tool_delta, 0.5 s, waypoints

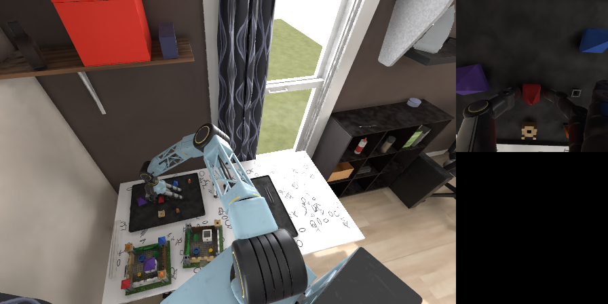R -420 1137 688, 0 100 0, 97 0 25, 45, tips 0 -35 176, 30 121 160, 0 33 178, -30 125 157. Base. Camera 1166, 0 72 69, 100 0 0

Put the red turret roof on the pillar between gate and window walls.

R500500500500500500469t500516496i500494504m500477494r500493506 B501500500
